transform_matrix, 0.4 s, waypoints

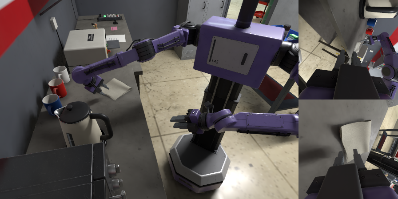R 420 -579 951, -57 6 -82, -82 9 57, 33. L 468 -93 1015, 7 -86 -50, 4 -50 86, 24. Camera 977 100 1613, -63 -41 -66, -55 84 0
right matrix: -0.110 -0.816 -0.567 0.420 -0.994 0.094 0.057 -0.579 0.006 0.570 -0.822 0.951; gripper: 0.033
left matrix: 0.997 0.037 0.071 0.468 0.080 -0.501 -0.862 -0.093 0.004 0.865 -0.503 1.015; gripper: 0.024

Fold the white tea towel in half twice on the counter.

right matrix: -0.384 -0.862 -0.331 0.405 -0.922 0.379 0.081 -0.572 0.055 0.336 -0.940 0.972; gripper: 0.044
